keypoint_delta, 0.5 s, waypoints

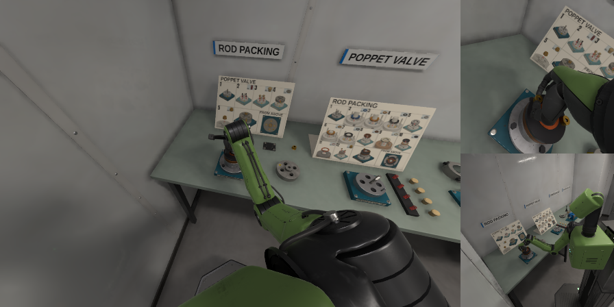R -16 523 490, -12 99 0, 1 0 100, 5, tips 17 32 107, 19 60 108, 6 45 63, -10 44 56. Base. Head -26 49. Camera 629, 0 75 66, 100 0 0

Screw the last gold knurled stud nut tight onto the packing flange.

R502502501495500501496501491t505518489i502482488m500500500r500500500 B500500500
